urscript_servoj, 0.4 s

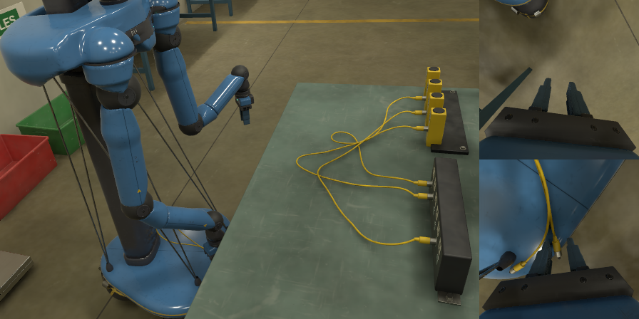R joints -42 -12 67 0 -55 91, 226 -81 289, 0 0 -100, 75 66 0, 32. L joints 56 0 113 0 -113 -32, 275 504 596, 0 1 -100, -41 91 1, 32. Torso joints 424. Base. Camera 581 -1192 1530, -17 82 -55, 99 14 -10
servoj([-0.7407, -0.2131, 1.1698, 0.0049, -0.9540, 1.5864]) # right
rq_move(169) # right
servoj([0.9740, 0.0081, 1.9738, -0.0032, -1.9702, -0.5578]) # left
rq_move(167) # left
set_torso([0.424])
set_base([0.000, 0.000, 0.0000])

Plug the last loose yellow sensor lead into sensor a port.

servoj([-0.7374, -0.2095, 1.1561, 0.0048, -0.9434, 1.5831]) # right
rq_move(178) # right
